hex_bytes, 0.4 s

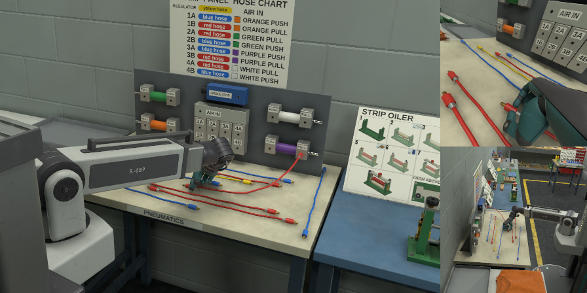R -70 718 1374, -42 91 -4, 3 6 100, 0, tips 19 35 105, 19 57 103, 7 33 80, -8 29 72, -17 31 64. Base. Camera 719, 2 38 93, 100 -4 0

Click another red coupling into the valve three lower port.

7F78137F7800800800FFF7F97FF7FB7FD8038018017F17BF8047EC7BD8087FB7BF800800800
